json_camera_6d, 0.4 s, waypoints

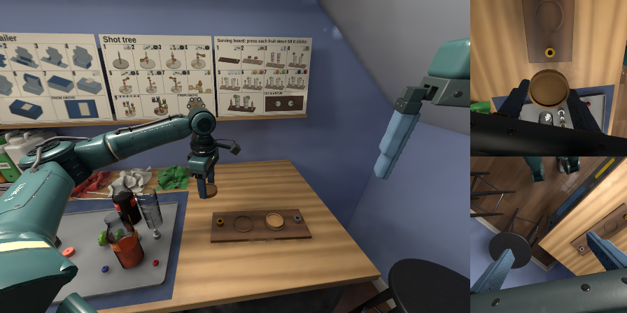R 225 24 175, 0 88 48, -90 -21 38, 110. L -85 94 530, -1 88 48, -22 46 -86, 57. Base. Head 26 29. Camera 511, 0 -88 -48
{"right": {"position": [0.225, 0.024, 0.175], "rotation": [-0.435, 0.432, -0.790, -0.900, -0.210, 0.381], "gripper": 0.110}, "left": {"position": [-0.085, 0.094, 0.530], "rotation": [0.976, 0.110, -0.187, -0.217, 0.463, -0.859], "gripper": 0.057}, "base": [0.000, 0.000, 0.000], "head": [0.450, 0.499]}

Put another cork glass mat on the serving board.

{"right": {"position": [0.225, 0.024, 0.175], "rotation": [-0.435, 0.431, -0.790, -0.900, -0.210, 0.381], "gripper": 0.110}, "left": {"position": [-0.002, 0.172, 0.575], "rotation": [0.858, 0.249, -0.450, -0.514, 0.411, -0.753], "gripper": 0.047}, "base": [0.000, 0.000, 0.000], "head": [0.449, 0.499]}
